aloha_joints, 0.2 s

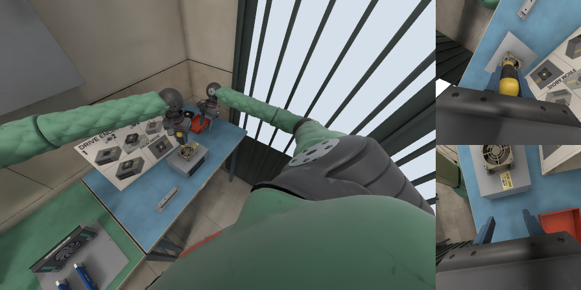R joints 26 56 -28 104 85 -94 -77, 684 -402 163, -12 41 -91, 96 28 0, 60. L joints 83 10 -94 108 82 -87 -133, 586 -202 262, -1 0 -100, 77 63 0, 29. Torso joints 878. Base. Head -38 50. Camera 126 -54 772, 50 -39 -77, -62 -79 0
[1.457, 0.180, -1.634, 1.878, 1.435, -1.522, -2.322, 0.26, 0.460, 0.969, -0.484, 1.809, 1.483, -1.636, -1.335, 0.54, 0.878, 0.000, 0.000, 0.000, -0.664, 0.872]

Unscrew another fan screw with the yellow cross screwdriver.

[1.453, 0.179, -1.637, 1.875, 1.431, -1.519, -2.323, 0.00, 0.460, 0.969, -0.484, 1.808, 1.483, -1.636, -1.335, 0.54, 0.878, 0.000, 0.000, 0.000, -0.664, 0.872]
